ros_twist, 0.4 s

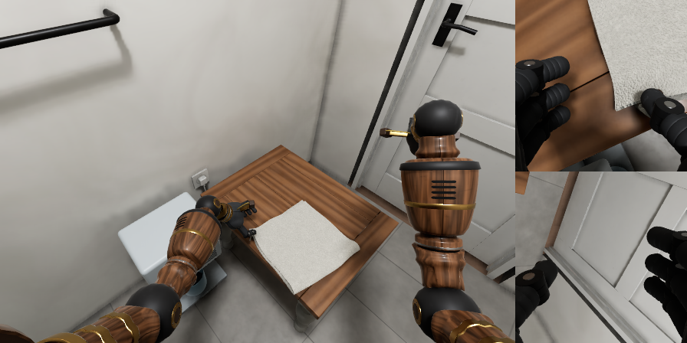R 676 -400 887, 56 -41 -72, 76 -9 64, 71, tips 0 -45 145, 23 44 147, 0 44 147, -23 44 147. L 666 57 517, 35 -51 -79, -93 -26 -24, 58, tips 0 42 145, 23 -33 147, 0 -33 147, -23 -33 147. Head 3 46. Camera 131 4 1332, 70 3 -72, 5 -100 0

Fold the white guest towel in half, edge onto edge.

right_twist: {linear: {x: 0.000, y: 0.000, z: 0.000}, angular: {x: 0.00, y: 0.00, z: 0.00}}
right_gripper: {position: 0.072}
right_thumb: {thumb_x: 0.000, thumb_y: 0.000, thumb_z: 0.000}
right_index: {index_x: 0.000, index_y: 0.000, index_z: 0.000}
right_middle: {middle_x: 0.000, middle_y: 0.000, middle_z: 0.000}
right_ring: {ring_x: 0.000, ring_y: 0.000, ring_z: 0.000}
left_twist: {linear: {x: 0.010, y: 0.023, z: 0.068}, angular: {x: 0.00, y: 0.00, z: 0.00}}
left_gripper: {position: 0.056}
left_thumb: {thumb_x: 0.000, thumb_y: -0.003, thumb_z: 0.000}
left_index: {index_x: 0.000, index_y: -0.002, index_z: 0.000}
left_middle: {middle_x: 0.000, middle_y: -0.004, middle_z: 0.000}
left_ring: {ring_x: 0.000, ring_y: -0.002, ring_z: 0.000}
head: {pan: 0.00, tilt: 0.00}
